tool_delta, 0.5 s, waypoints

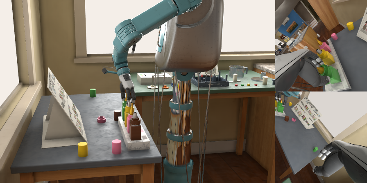R -55 310 2113, 0 100 0, -87 0 -49, 35, tips 16 22 124, 21 72 126, 4 72 125. L -48 462 1481, 0 100 0, -50 0 87, 34, tips 16 -18 124, 22 -67 125, 3 -67 125. Base. Camera 588, 0 26 96, 100 -1 0

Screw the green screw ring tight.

R500500500500500500501t500499500 L499500500500500481507t500504500i500497500m500497500
